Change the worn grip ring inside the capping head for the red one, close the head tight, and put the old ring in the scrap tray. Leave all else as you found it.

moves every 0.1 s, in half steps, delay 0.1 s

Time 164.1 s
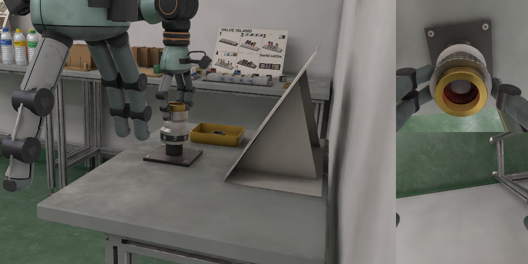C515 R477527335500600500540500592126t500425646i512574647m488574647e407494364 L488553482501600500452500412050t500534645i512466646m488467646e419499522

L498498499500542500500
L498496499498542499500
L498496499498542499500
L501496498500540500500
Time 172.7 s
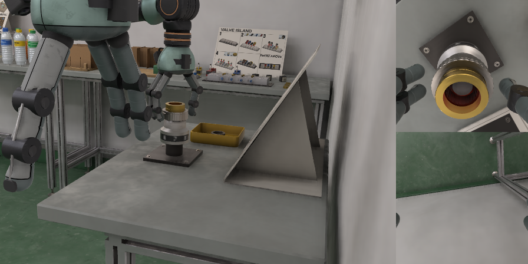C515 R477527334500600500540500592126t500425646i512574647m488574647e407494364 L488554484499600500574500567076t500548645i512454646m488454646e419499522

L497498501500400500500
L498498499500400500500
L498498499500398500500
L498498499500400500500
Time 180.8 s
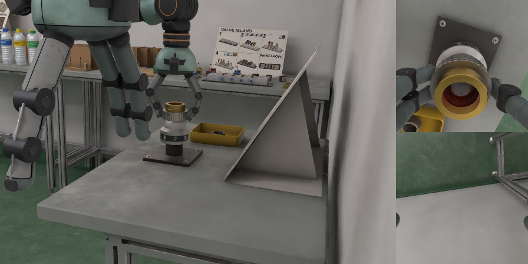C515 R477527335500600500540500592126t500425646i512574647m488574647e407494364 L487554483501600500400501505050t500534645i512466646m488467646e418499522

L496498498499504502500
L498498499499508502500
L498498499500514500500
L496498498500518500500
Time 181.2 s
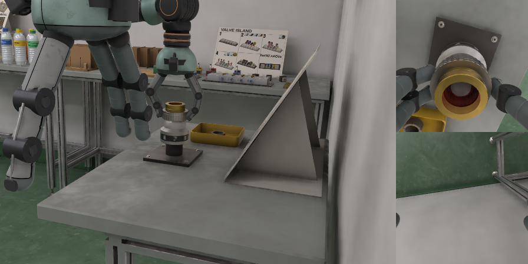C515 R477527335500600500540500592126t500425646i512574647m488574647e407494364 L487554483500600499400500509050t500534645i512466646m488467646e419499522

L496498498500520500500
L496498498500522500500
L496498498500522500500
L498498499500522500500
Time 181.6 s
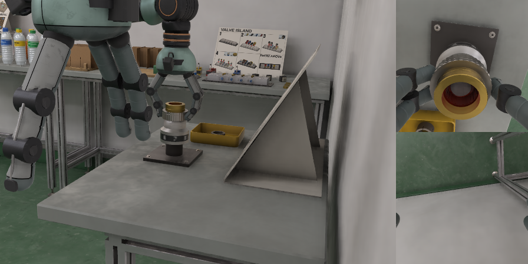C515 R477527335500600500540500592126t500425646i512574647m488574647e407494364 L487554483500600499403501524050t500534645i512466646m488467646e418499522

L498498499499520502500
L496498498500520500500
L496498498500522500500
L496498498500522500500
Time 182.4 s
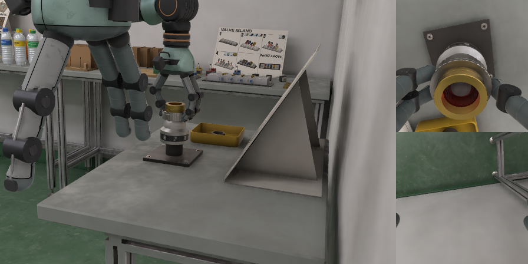C515 R477527335500600500540500592126t500425646i512574647m488574647e407494364 L487554483500600499414501552050t500534645i512466646m488467646e418499523

L498500499500518500500
L498500499500514500500
hold
hold
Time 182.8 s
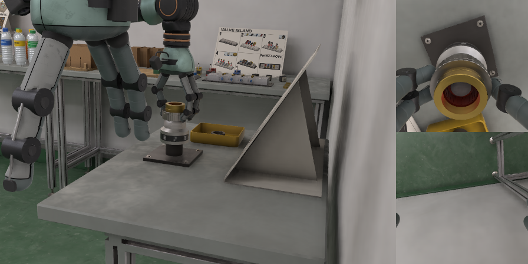C515 R477527335500600500540500592126t500425646i512574647m488574647e407494364 L487554484500600499421501561050t500534645i512466646m488467646e419499523

L498500499500504500500
L498500499500510500500
L498500499502516501500
L498500499500520500500
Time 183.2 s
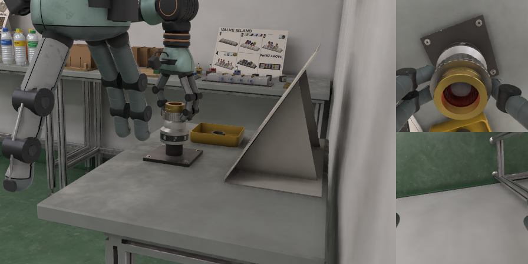C515 R477527335500600500540500592126t500425646i512574647m488574647e407494364 L487554484500600499423501564050t500534645i512466646m488467646e419499523

L496500498500522500500
L496498498500522500500
L496498498500522500500
L498500499500524500500
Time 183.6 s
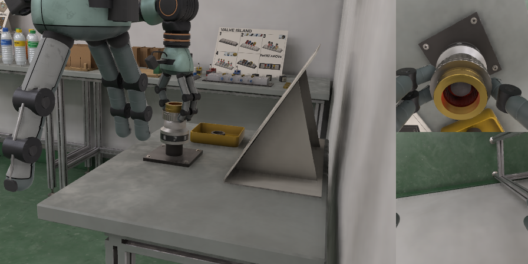C515 R477527335500600500540500592126t500425646i512574647m488574647e407494364 L487554484500600499435501576050t500534645i512466646m488467646e418499523

L496498498500524500500
L496498498500524500500
L496498498500524500500
L496498498501524503500
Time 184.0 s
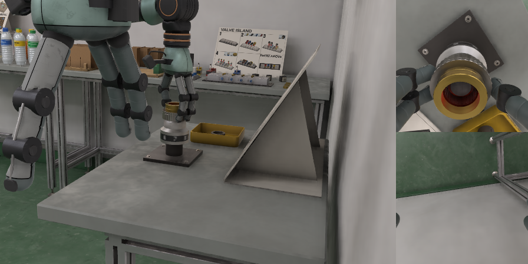C515 R477527335500600500540500592126t500425646i512574647m488574647e407494364 L487554484500600499445501583050t500534645i512466646m488467646e419499523

L494498498501526503500
L493498497500526500500
L493498497500526500500
L493498497500526500500
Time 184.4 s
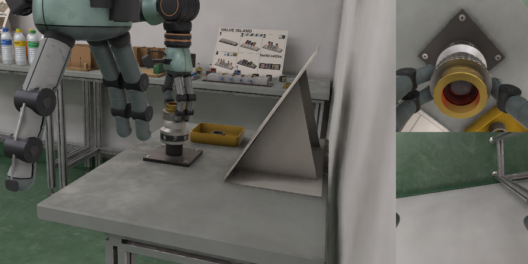C515 R477527335500600500540500592126t500425646i512574647m488574647e407494364 L488554484500600499457500590050t500534645i512466646m488468646e419499523

L493498497500524500500
L493498497500520500500
hold
hold
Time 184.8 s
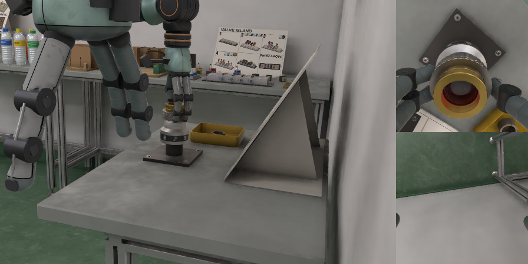C515 R477527335500600500540500592126t500425646i512574647m488574647e407494364 L488554484500600499467500594050t500534645i512466646m488468646e419499523

L492498499499512502500
L494498500499516502500
L494498498500520500500
L493498497502522501500
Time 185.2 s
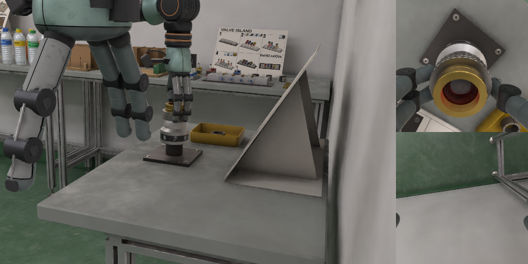C515 R477527335500600500540500592126t500425646i512574647m488574647e407494364 L488554484500600499471501596049t500534645i512466646m488468646e419499523

L488498497502522501500
L488498497499522502500t500465487i500530491m500524493
L486498497499522502500
L484498496501522503500
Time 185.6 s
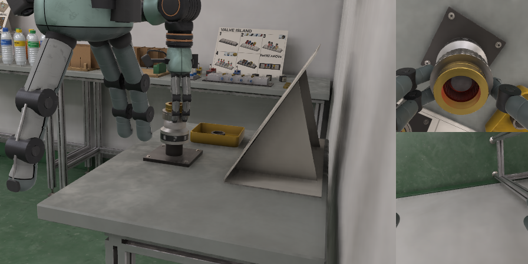C515 R478527335500600500540500592126t500425646i512574647m488574647e407494364 L489554484500600499483501599048t500533645i512465646m488470646e419499523

L484498498501518503500
L482498497499514502500
L482498497499512502500
Li500529492m500523493
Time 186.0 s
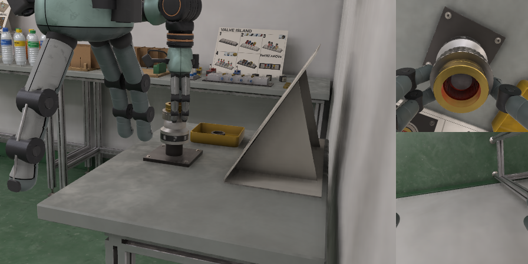C515 R478527335500600500540500592126t500425646i512574647m488574647e407494364 L490554484500600500491501600048t500534645i512465646m488471646e419499523

L481498499
hold
Lt500473491i500522495m500517495
L481498499t500491498i500508499m500506499
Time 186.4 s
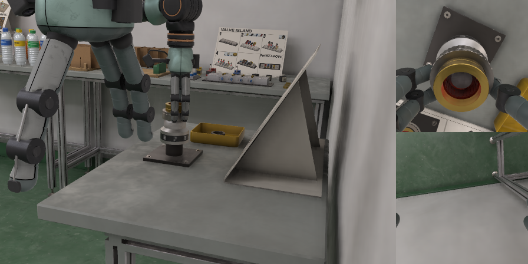C515 R478527335500600500540500592126t500425646i512574647m488574647e406494364 L490554484500600499493501600048t500533645i512465646m488472646e419499523

L483498500t500501500i500499500m500499500
Lt500502500i500498500m500498500
Lt500503500i500497500m500497500
Lt500503500i500497500m500498500
Lt500512500i500489500m500486500
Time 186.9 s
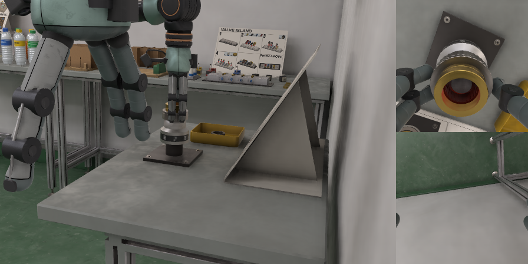C515 R477527334500600500540500592126t500425646i512574647m488574647e406494364 L488554484500600499494501600056t500537645i512462646m488466647e419499523

Lt500517500i500487500m500480499
L500492500t500507500i500494500m500487499
L498480499t500506500i500495500m500492500
L496464498t500503500i500496500m500497500
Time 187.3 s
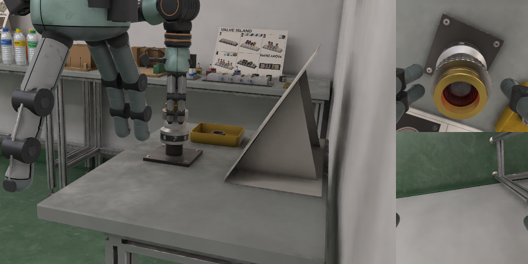C515 R477527335500600500540500592126t500425646i512574647m488574647e407494364 L488554484499600499494500600081t500550645i512452647m488451646e419499523

L496452498
L497444501i500497500
L497440503
L497442512t500501500i500499500m500499500
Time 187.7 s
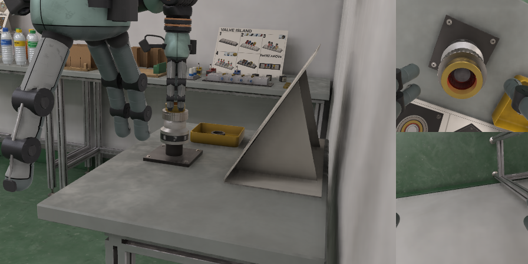C515 R477527334500600500540500592126t500425646i512574647m488574647e407494364 L488545484499600500494500600087t500553645i512449647m488448646e422497526

L499444523i500499500
L499452528
L498464525
L498478516
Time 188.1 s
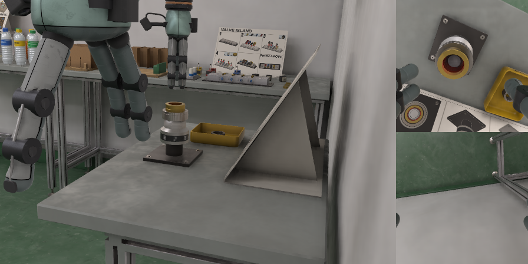C515 R477527335500600500540500592126t500425646i512574647m488574647e407494364 L488533488499600500494500600088t500553645i512448647m488448646e429487540

L497488507
hold
hold
hold
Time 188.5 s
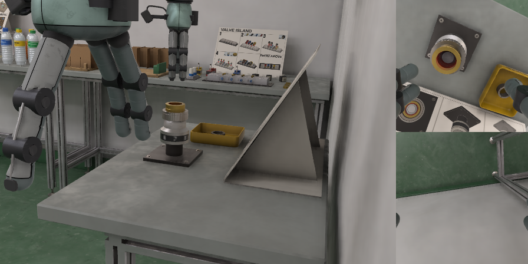C515 R477527335500600500540500592126t500425646i512574647m488574647e407494364 L488531490499600499494500600089t500553645i512448647m488448646e430485542

hold
hold
hold
hold
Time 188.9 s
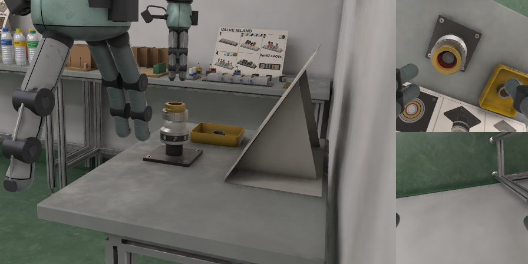C515 R477527335500600500540500592126t500425646i512574647m488574647e407494364 L488531490499600499494500600089t500553645i512448647m488448646e430485542

hold
hold
hold
hold
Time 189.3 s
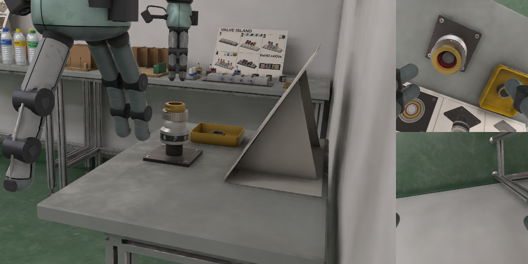C515 R477527335500600500540500592126t500425646i512574647m488574647e407494364 L488531490499600499494500600089t500553645i512448647m488448646e430485542

done
